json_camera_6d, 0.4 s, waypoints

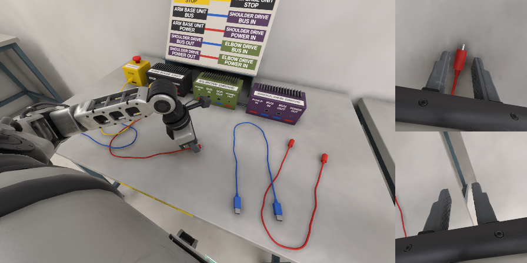R 511 131 222, 17 40 90, 87 37 -33, 30. L -8 42 495, 33 57 75, 21 73 -65, 30. Base. Head 30 49. Camera 426, 0 -66 -75
{"right": {"position": [0.511, 0.131, 0.222], "rotation": [0.468, -0.837, 0.284, 0.868, 0.374, -0.328], "gripper": 0.030}, "left": {"position": [-0.008, 0.042, 0.495], "rotation": [0.920, -0.374, -0.121, 0.212, 0.731, -0.648], "gripper": 0.030}, "base": [0.000, 0.000, 0.000], "head": [0.521, 0.851]}

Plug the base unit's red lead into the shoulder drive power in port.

{"right": {"position": [0.511, 0.131, 0.222], "rotation": [0.468, -0.837, 0.284, 0.868, 0.374, -0.328], "gripper": 0.030}, "left": {"position": [-0.007, 0.049, 0.504], "rotation": [0.920, -0.374, -0.121, 0.212, 0.732, -0.647], "gripper": 0.030}, "base": [0.000, 0.000, 0.000], "head": [0.520, 0.851]}
